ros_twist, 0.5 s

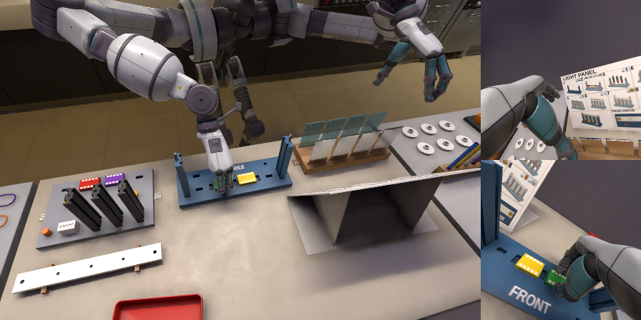R 724 -321 37, 3 0 -100, 98 -18 3, 22, tips 21 35 153, 29 76 154, 6 80 154. L 790 201 281, 23 -8 -97, -95 -24 -20, 119, tips 21 14 152, 30 -130 154, 6 -130 154. Camera 1136 -459 669, -57 27 -78, 40 91 2

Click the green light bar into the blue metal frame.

right_twist: {linear: {x: 0.000, y: 0.002, z: 0.007}, angular: {x: 0.00, y: 0.00, z: 0.00}}
right_gripper: {position: 0.016}
right_thumb: {thumb_x: 0.000, thumb_y: 0.000, thumb_z: -0.001}
right_index: {index_x: 0.000, index_y: 0.001, index_z: 0.001}
right_middle: {middle_x: 0.000, middle_y: 0.000, middle_z: 0.000}
left_twist: {linear: {x: 0.000, y: 0.001, z: 0.000}, angular: {x: 0.00, y: 0.00, z: 0.00}}
left_gripper: {position: 0.119}
left_thumb: {thumb_x: 0.000, thumb_y: 0.000, thumb_z: 0.000}
left_index: {index_x: 0.000, index_y: 0.000, index_z: 0.000}
left_middle: {middle_x: 0.000, middle_y: 0.000, middle_z: 0.000}
